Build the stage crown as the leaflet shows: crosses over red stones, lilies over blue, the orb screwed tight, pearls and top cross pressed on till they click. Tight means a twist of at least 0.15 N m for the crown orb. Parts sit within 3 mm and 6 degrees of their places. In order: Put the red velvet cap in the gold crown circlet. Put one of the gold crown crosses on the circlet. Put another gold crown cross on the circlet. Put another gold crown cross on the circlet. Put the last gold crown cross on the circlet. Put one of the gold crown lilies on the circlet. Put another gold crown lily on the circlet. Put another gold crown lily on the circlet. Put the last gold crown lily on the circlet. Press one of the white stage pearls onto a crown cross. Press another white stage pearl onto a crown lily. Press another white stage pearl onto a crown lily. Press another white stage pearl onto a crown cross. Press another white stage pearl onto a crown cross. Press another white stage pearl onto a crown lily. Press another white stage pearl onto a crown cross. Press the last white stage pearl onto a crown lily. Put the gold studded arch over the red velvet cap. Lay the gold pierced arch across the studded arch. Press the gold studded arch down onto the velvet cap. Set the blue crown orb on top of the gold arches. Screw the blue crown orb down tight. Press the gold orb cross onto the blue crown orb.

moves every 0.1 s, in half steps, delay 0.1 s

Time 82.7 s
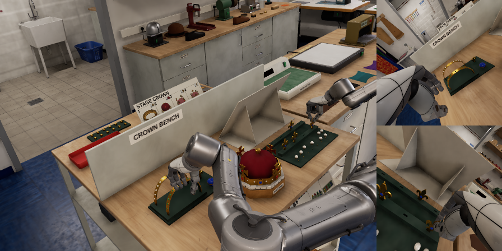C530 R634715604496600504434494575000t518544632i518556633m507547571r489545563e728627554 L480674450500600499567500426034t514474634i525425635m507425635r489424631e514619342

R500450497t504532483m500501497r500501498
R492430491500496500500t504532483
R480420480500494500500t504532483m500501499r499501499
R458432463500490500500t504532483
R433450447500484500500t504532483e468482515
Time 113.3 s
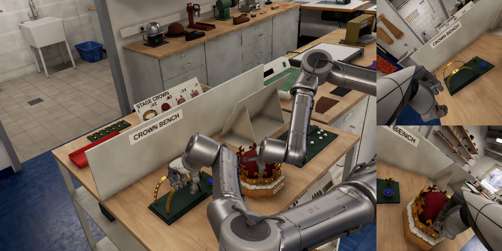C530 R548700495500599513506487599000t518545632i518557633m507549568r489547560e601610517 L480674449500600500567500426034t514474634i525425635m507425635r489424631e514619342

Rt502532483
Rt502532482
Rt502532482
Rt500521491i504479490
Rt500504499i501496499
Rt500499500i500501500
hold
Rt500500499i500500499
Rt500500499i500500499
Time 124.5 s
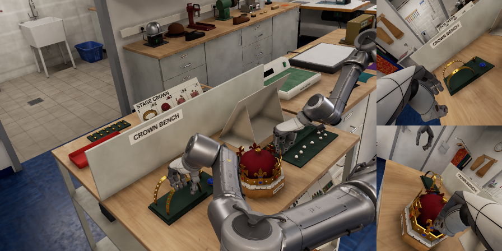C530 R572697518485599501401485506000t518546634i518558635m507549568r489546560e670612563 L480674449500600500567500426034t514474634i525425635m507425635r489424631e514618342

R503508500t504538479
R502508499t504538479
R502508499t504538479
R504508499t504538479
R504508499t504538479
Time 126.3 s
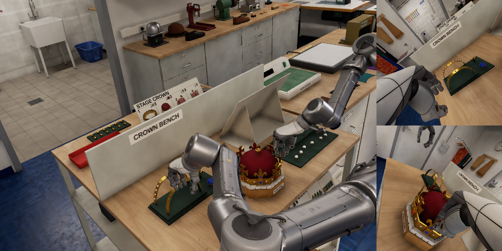C530 R572701518485599501401485506000t517543634i518561635m507549568r489546560e670616564 L480674449500600500567500426034t514474634i525425635m507425635r489424631e514618342

Rt499492500m500499504r500497507
Rt499495500i499503500m500499508r500498508
Rt500499500r500499506
R502496499i500499500m500501504r500500504
Rm500500502
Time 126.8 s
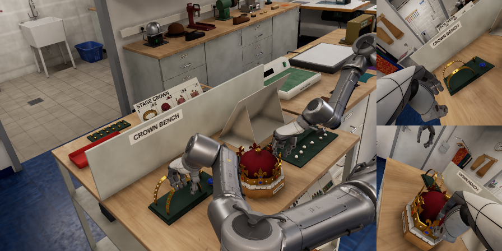C530 R572701518485599501401485506005t516535634i517567635m507547576r489543569e670616564 L480674449500600500567500426034t514474634i525425635m507425635r489424631e514618342

Rm500500502
Rm500500502r500500501
Rm500500502
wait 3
R504498499
hold
hold
R503480497
R503458497e499454490
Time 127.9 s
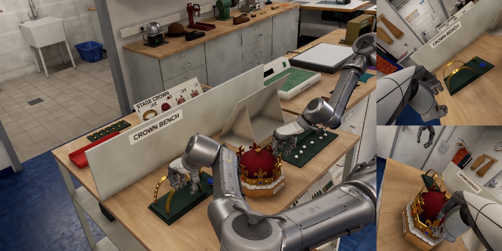C530 R572700517485599501401485506005t516536634i517566635m507547580r489543571e669616564 L480674449500600500567500426034t514474634i525425635m507425635r489424631e514618342

R504444499e504440486
R503442500e508444485
R503452500e508456488
R503466500e505468490
R503480500e500482494
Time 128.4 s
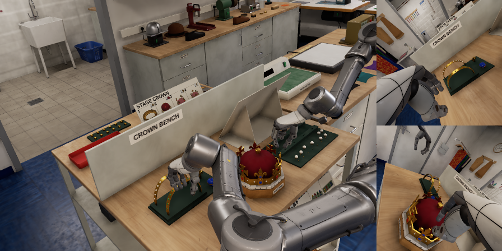C530 R572688517484599501401484506005t516536634i517566635m507547580r489543571e672603561 L480674449500600500567500426034t514474634i525425635m507425635r489424631e514618342

Re499494498
R503498500
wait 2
Rt499495501i500507502m499500505
Rt497482503i501521503m498504523
Rt494466501i503534501m498528545
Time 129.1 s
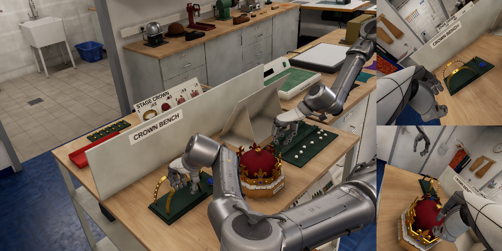C530 R572685517485599501401485506006t516535634i517568636m507547581r489543571e672601560 L480674449500600500567500426034t514474634i525425635m507425635r489424631e514618342

Rt494463498i506532499m500554547
Rt496473496i505523497m501553527
Ri505512497m501537507
Rm501517500
hold
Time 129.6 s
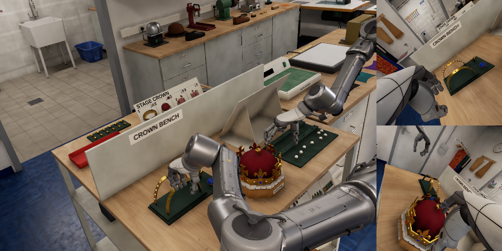C530 R572685517485599501401485506100t509491633i524610636m506606636r489543571e672601560 L480674449500600500567500426034t514474634i525425635m507425635r489424631e514618342

Ri501504499
Lt499504501i499494502m499504498r500501500
Lt497514502i497482503m499518486r499513493
Lt496526501i496472501m499525468r499529474
Lt495529498i494472497m500519457r500530452
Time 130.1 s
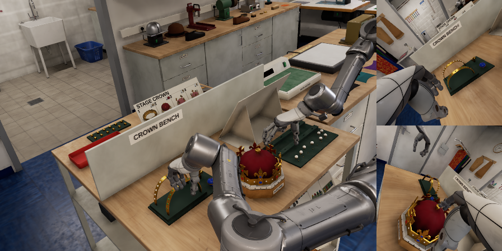C530 R572685517485599501401485506103t509490633i526612635m507613635r489543571e672601560 L480674449500600500567500426040t513480635i524416638m506433630r489429629e514618342

Lt497520497i494483496m501508468r500517456
Lm501502481r501503474
Lm501501491r501498488
hold
R504496502t501504501i500498501m500498500 Lt501497500i500501500
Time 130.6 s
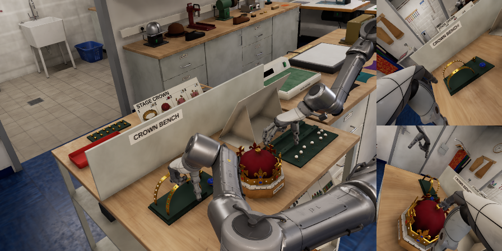C530 R572685517485599501401485506103t509490633i526612635m507613635r489543571e672601560 L480674449500600500567500426073t509509633i516388634m507453582r489457574e514618342

R508484506500504497500t501508501i500495501m500495500 Lt501493500i500505501
R516476513500512497500t502510500i500492500m500492500 Lt502491500i500508501
R529504528499522496500t502510500i500491500m500490500 Lt502491500i500509500
R543540545498528494500t502509500i500491500m500489500 Lt502490500i500510500
R551562556496532493500t502510500i500491500m500489500 Lt502490500i500510500
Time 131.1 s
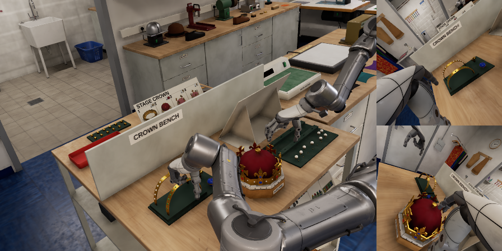C530 R575684521487599501402487515086t511501634i525603636m507604635r489543571e675598559 L480674449500600500567500426058t510499633i516397635m507453580r489456572e514618342

R554568559496534493500t502510500i500490500m500490500 Lt502490500i500510500
R555570558498534494500t502511500i500490500m500490500e526544512 Lt502490501i500510500
R555570558499534493500t502511500i500490500m500490500 Lt502489501i500510500
R555570558498536491500t502509500i500490500m500489500 Lt502490500i500510500
R552568555496534493500t501509501i500489500m500489500 Lt501493500i500510500
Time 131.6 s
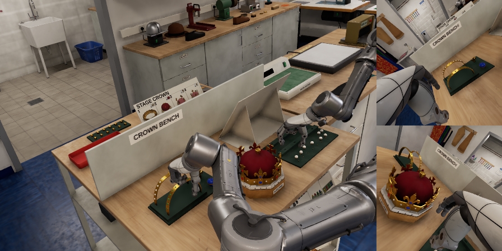C530 R589702537494600501411494545053t513518634i525587636m507587635r489543571e684611563 L480674449500600500567500426034t513483634i516414635m507453580r489456572e514618342

R546568548498530494500t501508501i500489500m500489500 Lt501494500i500505500
R537564540500526494500t501509500m500490500e498534507 Lt501495500i500505500
R522550523500516497500t501504500i500494500m500495500e491526505 Lt500498500i499504500
R509536508500508497500i500498500m500499500e491526505 Li500502500
R506520500t501509497i500494498m500496498r500500499e491520502 Lt500495499i500506499m500500499r500500498
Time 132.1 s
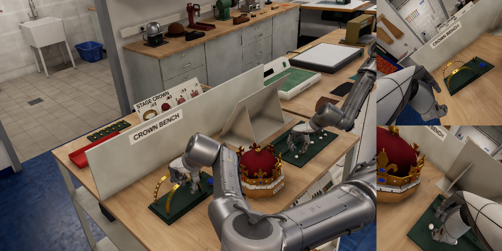C530 R600720549499600500425500566025t515530634i525572636m507571635r489543571e687621565 L480674449500600500567500426019t515473634i516425635m507453580r489456572e514618342

Rt500501500i500497500m500498500r500501500e496506501 Lt500501500i500501500m499500500r500500499
R502498499t500504499i500497499m500498499r500500499 Lt500495499i500505499m500500499
Rt501512497i499494498m500495498r500500498 Lt500501500i500499500m500500501r500500501
Rt500499500i500499500m501500500r500500501
Ri500503501m500502501r500500501
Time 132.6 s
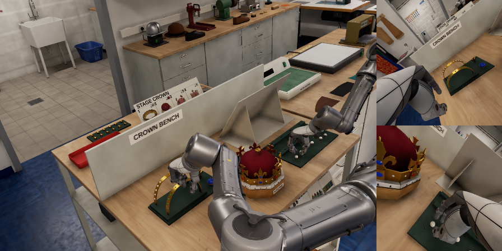C530 R600722549500600500426500568012t517538633i525566634m507567634r489544570e686624566 L480674449500600500567500426014t515470634i517429635m507453579r489456571e514618342

Rm500503502
R502498499
hold
hold
R497512500
R496522501
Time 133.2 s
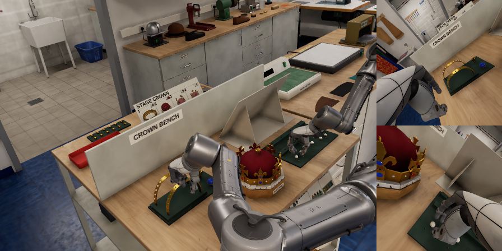C530 R600722549500600500426500567020t516533634i525569635m507569636r489544571e686624566 L480674449500600500567500426016t515472634i517427635m507453580r489456571e514618342

R497524503
R501518502
R504510499
hold
hold
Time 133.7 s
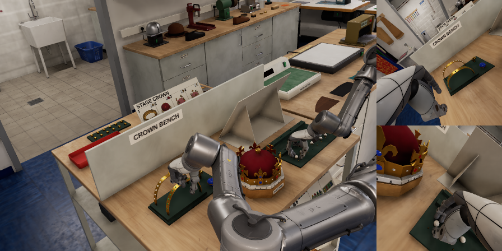C530 R599728549500600500426500567020t516533634i525569635m507569636r489544571e684628566 L480674449500600500567500426016t515472634i517427635m507453580r489456571e514618342

Rt500500501m500498500
Rt501504501i500496501m500495500
Ri500496500m500495499
Rt501506500i500495500m500494500
Rt501506500i500494500m500495500
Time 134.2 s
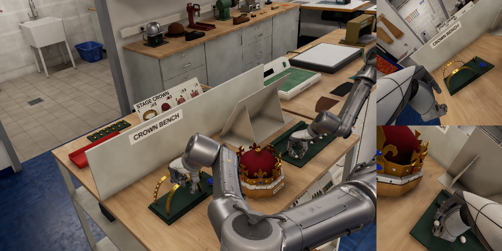C530 R599728549500600500426500567012t516536635i525565636m507564635r489544571e684628566 L480674449500600500567500426016t515472634i517427635m507453580r489456571e514618342

Rt501503500m500495500
R502500499t500500499i500500499m500494499
Rt501506498i500496498m500498499
Rt502514496i499493498m500498498r500500498
Rt502516496m500497498r500500497
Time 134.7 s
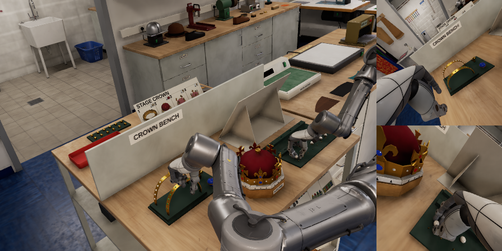C530 R599728549500600500426500567007t516537635i526562635m507559635r489544571e684628566 L480674449500600500567500426016t515472634i517427635m507453580r489456571e514618342

Rt501514496i498492498r500500497
Rt501513496i498491497m499495498r500500497
Rt501514495i498489496r500500497
Rt501515495r500500497
Rt502516494m500496498r500501497
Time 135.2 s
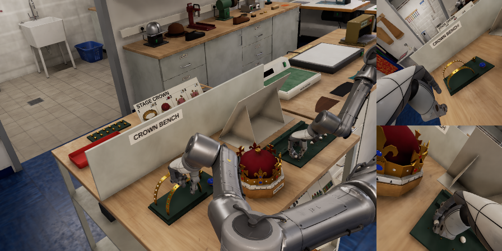C530 R599728549500600500426500567003t517540634i527563636m506557634r489544566e684628566 L480674449500600500567500426016t515472634i517427635m507453580r489456571e514618342

R503496500t502516494i497489496r500501497
R503476500t501516495i497488496m500498499r500501497e499476498
R500452500t501515495
R496428498t501514495i496486495r500501498
R489412496501498502500t500509497i497488495m500502501
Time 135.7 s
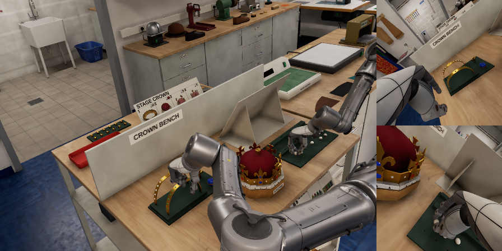C530 R599721549500600500426500568001t517542634i527564637m506555633r489545562e685623566 L480674449500600500567500426016t515472634i517427635m507453580r489456571e514618342

R475406492t500510496i497487495r500501499e492428488
R461408488500496500500t501511496e474426485
R442420484500496500500t501514496e457438487
R426434481501494502500t500510497i497489496m501502501e443450488
R415450481501494502500t500510497e426462487
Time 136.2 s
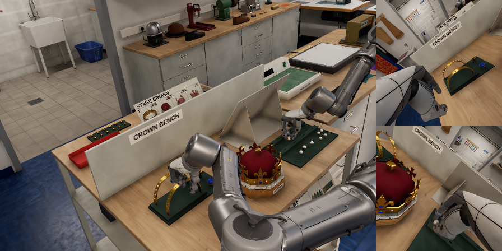C530 R588698546499600500424499565002t517541634i527563636m506556633r489546560e682606562 L480674449500600500567500426016t515472634i517427635m507453580r489456571e514619342

R411462479500494503500t500510496i497488496e419476485
R407472477500494503500t500511496m500502501e415486483
R405478478503494503500t501513495i497487495m500501501e413492482
R405480478503494503500t501514495i497486495e414496479
R404480477501494504500t501515495e418498475
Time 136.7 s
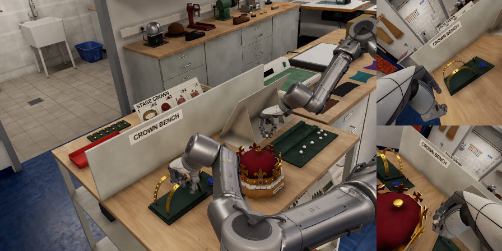C530 R562689541498600501420498561002t517541634i527563636m507556634r489546560e660599557 L480674449500600500567500426016t515472634i517427635m507453580r489456571e514618342

R405480478501494504500t501515495e420500471
R411484479501494504500t501514495i496485495e424504470
R423496481501496504500t500514495i496485494m500499500
R441512487501496504500t500514495
R469524498t500514495
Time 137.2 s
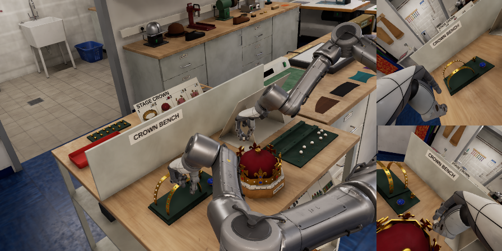C530 R537687534496600501418496557001t517542634i527563636m507556634r489546560e639599549 L480674449500600500567500426016t515472634i517427635m507453580r489456571e514618342

R491528505t501514495m500501500
R502518506501500502500t501514495
Rt500514495
R504500499t500514495
R504500499t500514495
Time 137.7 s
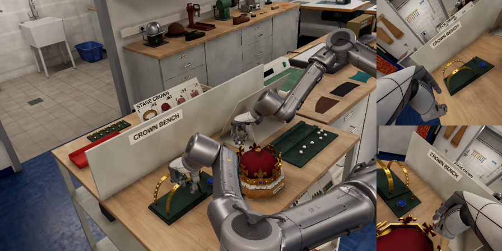C530 R534691535495600501417495556002t517542634i527563636m507556634r489546560e635604549 L480674449500600500567500426016t515472634i517427635m507453580r489456571e514618342

Rt500514495
Rt500514495m500501501
R504498502t500514495
R504498502t500514495i496485494
R506498500t500514495
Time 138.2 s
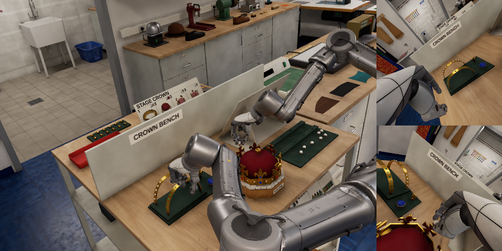C530 R534691535495600501417495556002t517542634i527563636m506556634r489546560e635604549 L480674449500600500567500426016t515472634i517427635m507453580r489456571e514618342

Rt500514495
Rt500514495i497486495
Rt500514495
R503500500t500514495
R504504502t500514495i497484494
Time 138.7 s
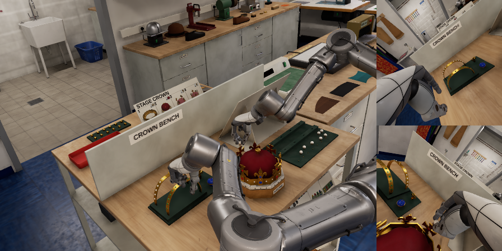C530 R534691535495600501417495556002t517542634i526564636m506556634r489546560e635604549 L480674449500600500567500426016t515472634i517427635m507453580r489456571e514618342

R505506503t500514495
R503504503t500514495
R503504503t500514495
R501502502t499514495
R503502500t499514495
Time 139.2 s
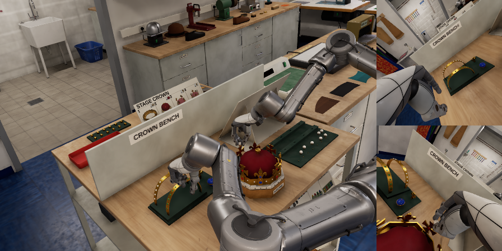C530 R534693536495600501417495556002t517542634i526563636m506556634r489546560e635606550 L480674449500600500567500426016t515472634i517427635m507453580r489456571e514618342

R503502500t499514495
R504502499t499514495
Rt499514495
Rt499514495
R503498500t499514495
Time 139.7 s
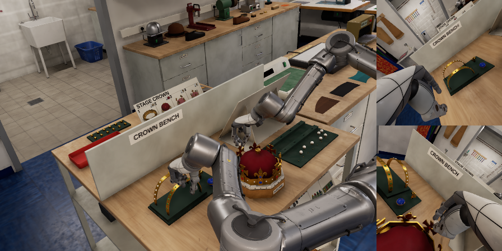C530 R534694536495600501417495556002t517542634i526563636m506556634r489546560e635607550 L480674449500600500567500426016t515472634i517427635m507453580r489456571e514618342

Rt499514495
R503500500t499514495
R504502499t499514495
R504506499t499514495
R504508499t499514495e493506498
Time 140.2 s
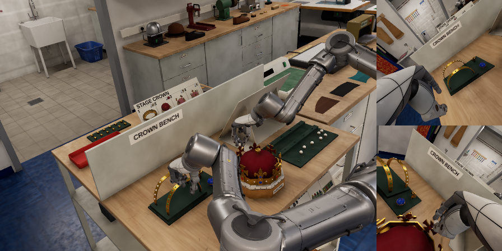C530 R534694536495600501417495556002t517542634i526563636m506556634r489546560e635607550 L480674449500600500567500426016t515472634i517427635m507453580r489456571e514618342

Rt499514495e492502497
R503506500t499514495
Rt499514495
Rt499514495
Rt499514495
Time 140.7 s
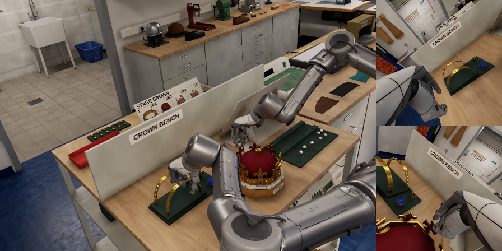C530 R534695536494600501417495556002t517542634i526563636m506556634r489546560e635607550 L480674449500600500567500426016t515472634i517427635m507453580r489456571e514618342

Rt499512496i497487495
Rt499505498i499495498m500501500
Rt500499500i500501500m500501500
hold
R504502499m500501500
Rt500499500i499500500m500502501
